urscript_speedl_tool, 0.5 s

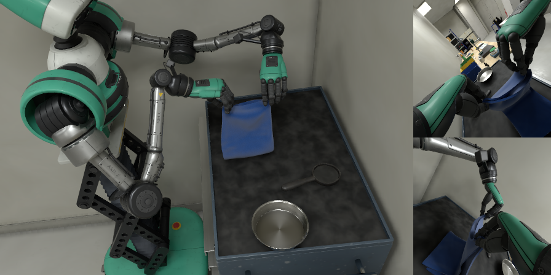R -31 690 855, 38 92 3, 92 -38 11, 0, tips 15 39 126, 23 52 126, 4 51 126, -13 47 122, -28 49 109. L 96 691 859, -3 98 -21, 12 21 97, 0, tips 15 -35 125, 20 -52 126, 3 -48 126, -12 -47 122, -27 -49 109. Camera 889, -9 69 72, 99 13 0

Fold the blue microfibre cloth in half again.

speedl(in_tool([0.004, 0.058, -0.130, -0.16, 0.00, 0.00]), a=5) # right
rq_move(255) # right
set_thumb([0.000, 0.000, 0.000]) # right
set_index([0.000, 0.000, 0.000]) # right
set_middle([0.000, 0.000, 0.000]) # right
set_ring([0.000, 0.000, 0.000]) # right
set_little([0.000, 0.000, 0.000]) # right
speedl(in_tool([-0.004, -0.027, -0.140, 0.00, 0.00, 0.00]), a=5) # left
rq_move(255) # left
set_thumb([0.000, 0.000, 0.000]) # left
set_index([0.000, 0.000, 0.000]) # left
set_middle([0.000, 0.000, 0.000]) # left
set_ring([0.000, 0.000, 0.000]) # left
set_little([0.000, 0.000, 0.000]) # left
